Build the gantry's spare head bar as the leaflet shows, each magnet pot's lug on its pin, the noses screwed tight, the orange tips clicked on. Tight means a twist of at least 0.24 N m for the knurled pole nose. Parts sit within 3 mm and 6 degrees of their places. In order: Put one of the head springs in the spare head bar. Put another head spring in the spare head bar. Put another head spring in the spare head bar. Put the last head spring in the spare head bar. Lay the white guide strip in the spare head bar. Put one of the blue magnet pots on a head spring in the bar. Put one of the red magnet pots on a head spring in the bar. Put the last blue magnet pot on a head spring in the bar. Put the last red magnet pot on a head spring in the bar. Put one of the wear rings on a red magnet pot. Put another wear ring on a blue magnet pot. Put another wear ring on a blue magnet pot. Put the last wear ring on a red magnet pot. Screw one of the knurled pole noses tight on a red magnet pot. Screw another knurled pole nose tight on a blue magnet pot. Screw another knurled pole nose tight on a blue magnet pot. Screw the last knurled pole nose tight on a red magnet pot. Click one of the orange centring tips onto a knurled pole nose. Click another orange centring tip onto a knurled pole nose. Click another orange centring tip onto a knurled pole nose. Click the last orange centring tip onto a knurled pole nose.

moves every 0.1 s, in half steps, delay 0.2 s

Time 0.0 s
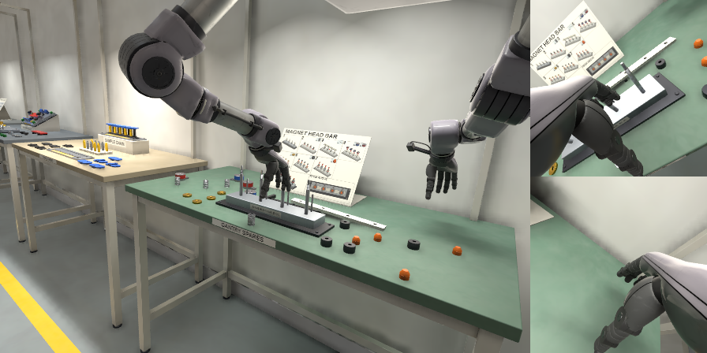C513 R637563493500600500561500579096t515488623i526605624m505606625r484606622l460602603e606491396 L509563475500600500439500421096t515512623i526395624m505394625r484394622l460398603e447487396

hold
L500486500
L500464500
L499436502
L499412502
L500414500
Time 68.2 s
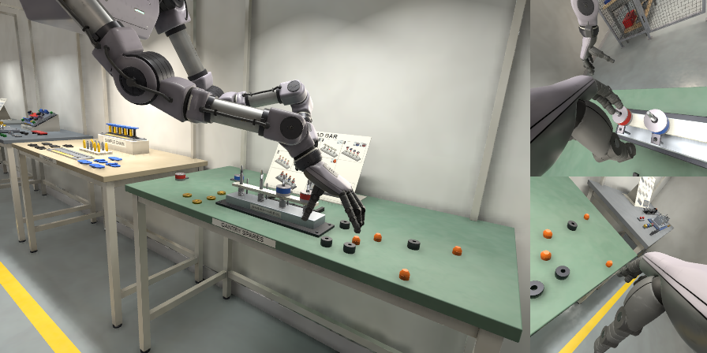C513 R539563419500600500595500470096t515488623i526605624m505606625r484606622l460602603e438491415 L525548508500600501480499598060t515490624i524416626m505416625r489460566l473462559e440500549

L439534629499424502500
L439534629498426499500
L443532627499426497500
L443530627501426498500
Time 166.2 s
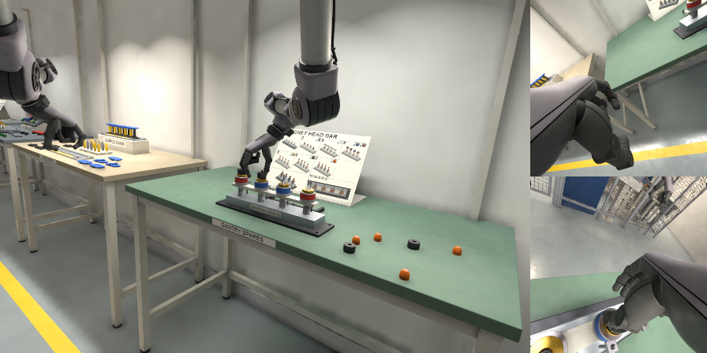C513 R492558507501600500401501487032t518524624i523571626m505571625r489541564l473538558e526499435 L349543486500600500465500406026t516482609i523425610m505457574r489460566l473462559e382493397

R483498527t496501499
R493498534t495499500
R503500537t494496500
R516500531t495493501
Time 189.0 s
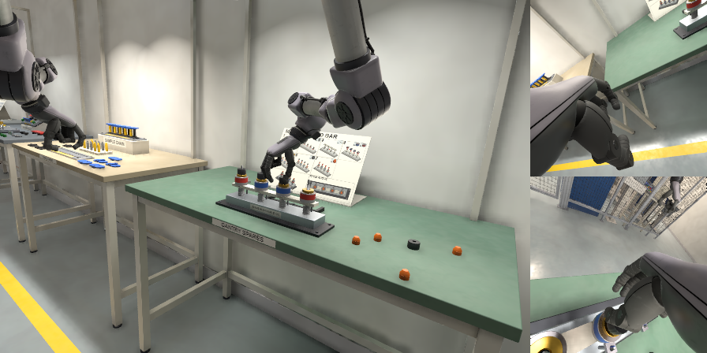C513 R510558493500600500401500487024t518531622i523570625m505571625r488541560l473539554e548498422 L349543486500600500465500406026t516482609i523425610m505457574r489460566l473462559e382493397

R489500529t498490502r500499505l500499504
R498500529t499491501r500499505l500499504
R510500530t498490501
R522500525t497489501
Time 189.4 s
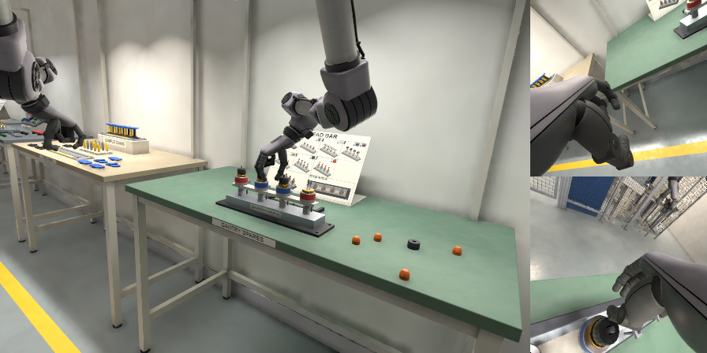C513 R506558498500600500401500486026t517530623i523571625m505571625r489540563l473538557e542499427 L349543486500600500465500406026t516482609i523425610m505457574r489460566l473462559e382493397

R529502513t497488502
R533502499t498487502
R530504486t501488502
R526504474t503490501
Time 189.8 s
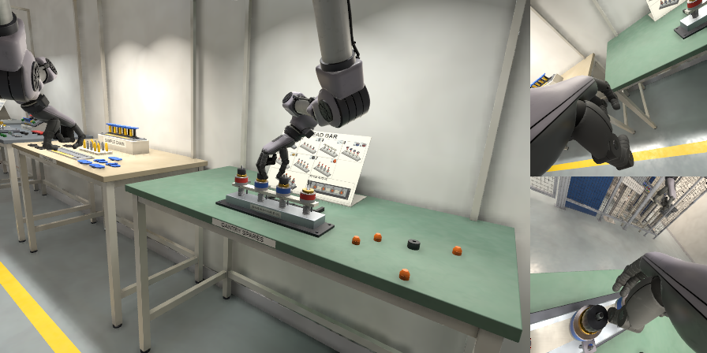C513 R509558502500600500401500486030t513526623i523571625m505571625r489540565l473538559e543497430 L348543486500600501465501406026t516482609i523425610m505457574r489460566l473462559e382493397

R517504466t505495501
R504502463t506500500
R491502469t505505500
R483502475t503507500
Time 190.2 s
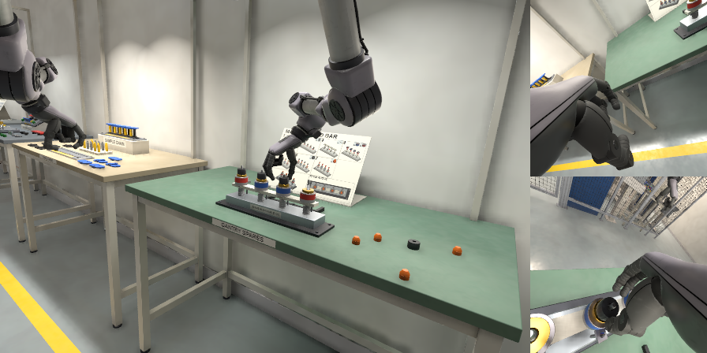C513 R514558498500600500401501486043t513512625i523571625m505571625r489540565l473538559e549496425 L349543486500600500465501406026t516482609i523425610m505457574r489460566l473462559e382493397

R476500485t502509500
R472500499t501510499
R474500512t499509499
R478500524t497508499
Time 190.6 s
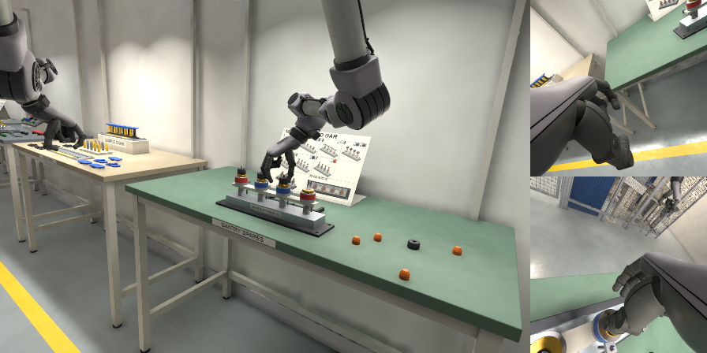C513 R510558493500600500401500487039t518517625i523571625m505571625r489540565l473538559e548498422 L349543486500600500465500406026t516482609i523425610m505457574r489460566l473462559e382493397

R487498532t495506499
R497498538t494502499
R511500535t493497500
R521500527t494494501
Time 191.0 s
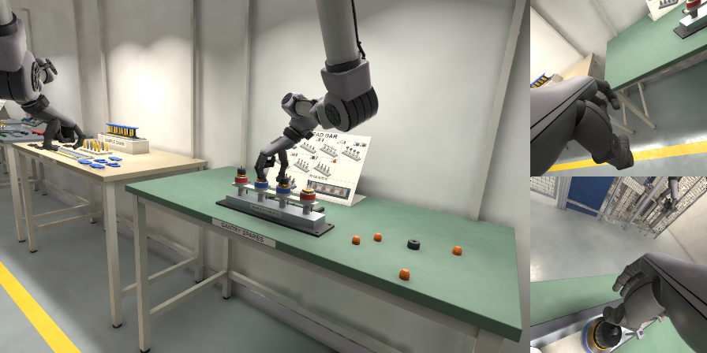C513 R506558497500600500401500487026t519529623i523571625m505571625r489540565l473538559e542499427 L348543486500600500465500406026t516482609i523425610m505457574r489460566l473462559e382493397

R528500512t495492502
R532502501t498490502
R529504487t500491501
R525504475t502491501
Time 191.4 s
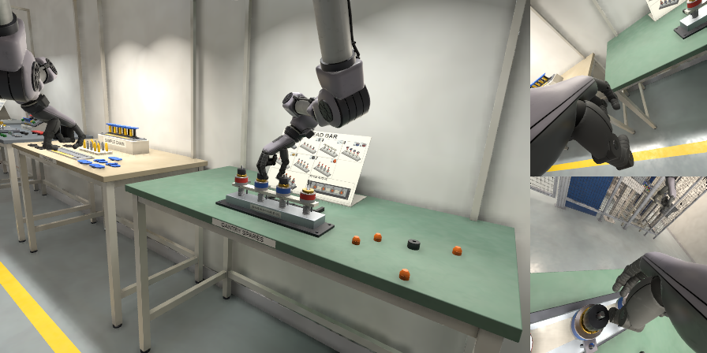C513 R510558502500600500401500486028t511528623i523571625m505571625r489540565l473538559e543497430 L349543486500600501465501406026t516482609i523425610m505457574r489460566l473462559e382493397

R517504466t505492501
R505504461t508497501
R491502466t509502501
R481502474t507507500
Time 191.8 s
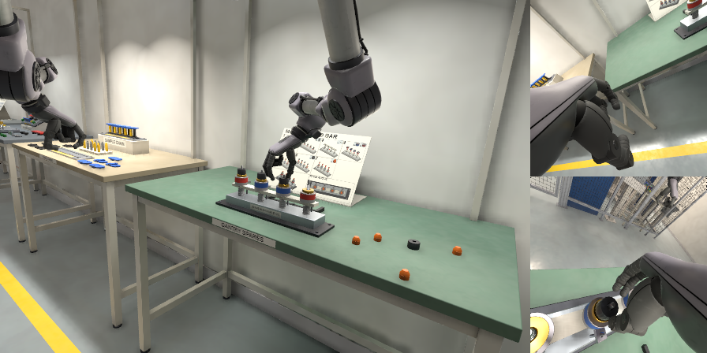C513 R514558498501600500401501486041t509514624i523571625m505571625r489540565l473538559e549496425 L349543486500600501465501406026t516482609i523425610m505457574r489460566l473462559e382493397

R480502478t505510499
R489500479t502511499
R510500492t500509499
R535500515t498503500m500501500
